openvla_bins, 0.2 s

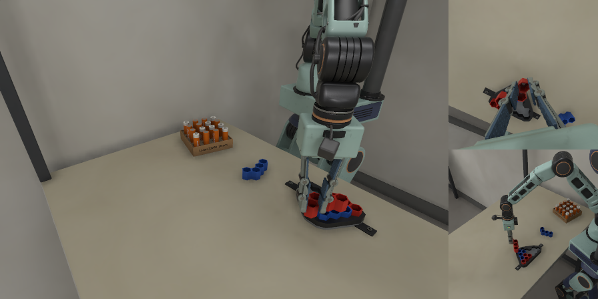R 183 107 536, 0 87 49, -100 -4 7, 25. Base. Camera 462, 0 -87 -50

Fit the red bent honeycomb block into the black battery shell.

131 118 139 128 174 155 30 128 128 128
